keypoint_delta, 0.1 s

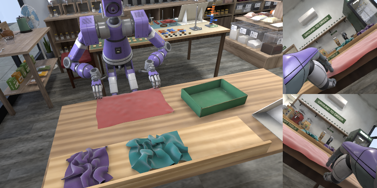R -325 655 946, 15 74 -65, 17 -67 -72, 18, tips 15 30 125, 21 62 126, 4 64 125, -13 61 122. L 48 656 1029, 15 74 -65, -16 67 72, 24, tips 15 -30 124, 21 -63 125, 4 -74 125, -12 -62 122. Base. Camera 658, -4 57 82, 100 7 0

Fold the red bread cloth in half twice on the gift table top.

R501496497502495495499509510t500505500i500493500m500495500r500494500 L501495498499499499498506505t500497500i500504500m500500500r500505500 B500500500
